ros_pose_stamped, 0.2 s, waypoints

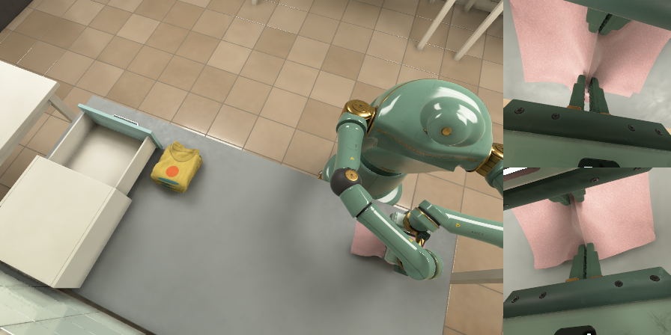R 586 21 54, -22 0 -98, -1 100 1, 2. L 503 16 51, 4 1 -100, 0 -100 -1, 9. Base. Camera 850 -359 1060, -35 -16 -92, -38 93 -2
right_pose: {position: {x: 0.5856, y: 0.0205, z: 0.0541}, orientation: {x: 0.007, y: -0.994, z: -0.003, w: 0.110}}
right_gripper: {position: 0.0018}
left_pose: {position: {x: 0.5030, y: 0.0165, z: 0.0510}, orientation: {x: -1.000, y: -0.002, z: -0.018, w: 0.004}}
left_gripper: {position: 0.0090}
base: {forward: 0.0000, left: 0.0000, turn_left: 0.000}

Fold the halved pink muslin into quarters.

right_pose: {position: {x: 0.5851, y: 0.0205, z: 0.0654}, orientation: {x: 0.007, y: -0.995, z: -0.003, w: 0.101}}
right_gripper: {position: 0.0000}
left_pose: {position: {x: 0.5026, y: 0.0165, z: 0.0643}, orientation: {x: -1.000, y: -0.003, z: -0.024, w: 0.005}}
left_gripper: {position: 0.0048}
